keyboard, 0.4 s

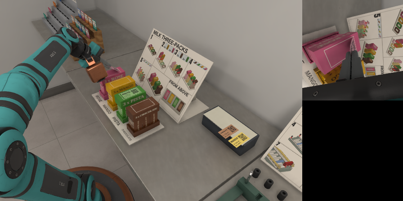R -201 518 869, 58 71 40, 59 -70 40, 0. Base. Camera 694, 0 64 77, 100 0 0

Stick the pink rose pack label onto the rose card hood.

> a4 f7 s1
